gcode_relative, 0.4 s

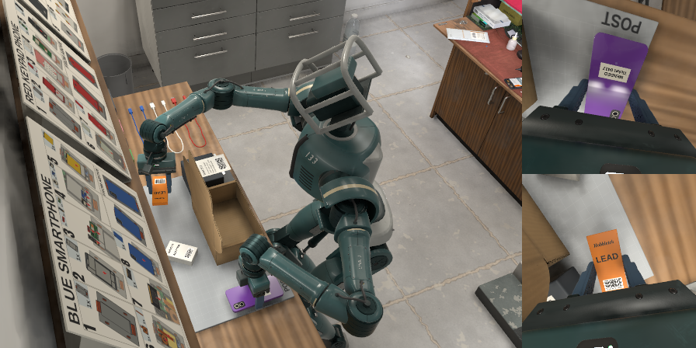R 569 -25 84, 1 20 -98, 100 -2 1, 46. L 322 341 28, 0 0 -100, -25 97 0, 72. Base. Camera 443 1119 1359, -11 -67 -73, -99 14 3

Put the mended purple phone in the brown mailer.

T1 G91 G1 X0.0 Y0.0 Z0.0 A0.0 B0.0 C0.0 S36.0
T2 G91 G1 X-0.1 Y0.1 Z5.0 A0.0 B0.0 C0.0 S61.7
